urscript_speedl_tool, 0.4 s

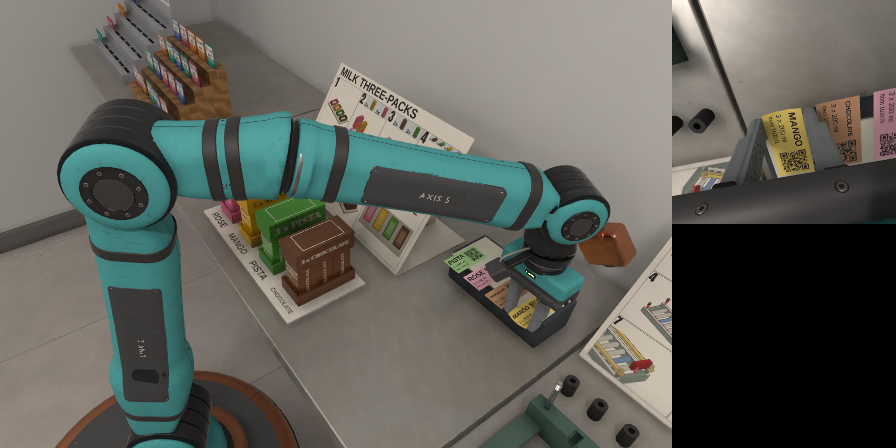R 305 612 502, 0 100 0, -56 0 83, 36. Base. Camera 694, 0 64 77, 100 0 0

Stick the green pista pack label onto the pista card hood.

speedl(in_tool([0.001, 0.000, -0.001, 0.00, 0.00, 0.00]), a=5)
rq_move(173)
set_base([0.000, 0.000, 0.000])
